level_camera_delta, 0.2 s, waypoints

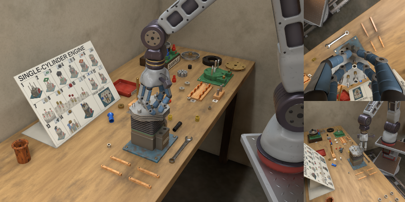R 8 557 880, -2 100 -2, -87 -2 -49, 11, tips 18 -13 146, 18 14 147, -18 13 148, -18 -13 147. Base. Camera 761, 0 52 86, 100 0 0

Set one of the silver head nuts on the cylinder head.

R500510500t500500500i500500500m500494498r500506498 B500500500
